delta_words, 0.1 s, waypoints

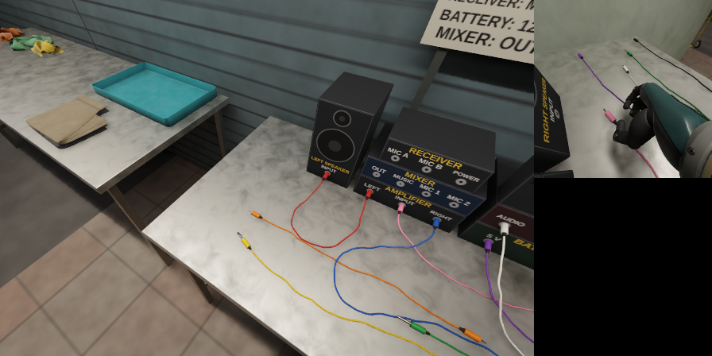R 775 612 75, 52 85 9, 16 0 -99, 13, tips 17 27 106, 18 67 108, 6 44 74, -10 40 66, -22 39 59. Base. Camera 653, 0 74 67, 100 1 0

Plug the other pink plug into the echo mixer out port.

R down 3 away 1 tipaway 0 open 1t500501500i500500500m499500500r500500500l500500499 B500500500
